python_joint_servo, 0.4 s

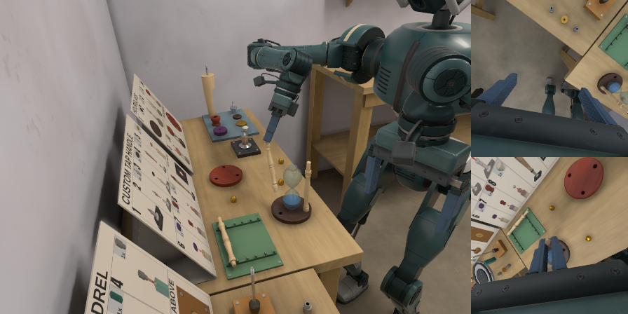R joints 89 51 -80 125 -113 91 -57, 458 -179 1015, 47 -2 -88, -68 -64 -36, 8. L joints 105 41 -89 82 -80 102 -138, 519 237 1080, 1 0 -100, 0 -100 0, 110. Torso joints 380. Base. Camera 946 418 1423, -46 -72 -52, -82 57 -7
right.servo_j([1.562, 0.885, -1.405, 2.185, -1.965, 1.582, -0.989])
right.gripper.move(0.008)
left.servo_j([1.837, 0.718, -1.554, 1.432, -1.401, 1.784, -2.408])
left.gripper.move(0.110)
torso.move(0.380)
base.move(0.000, 0.000, 0.000)

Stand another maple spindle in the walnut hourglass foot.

right.servo_j([1.749, 0.510, -1.636, 2.107, -1.904, 1.798, -0.988])
right.gripper.move(0.000)
left.servo_j([1.839, 0.717, -1.553, 1.431, -1.400, 1.786, -2.408])
torso.move(0.379)
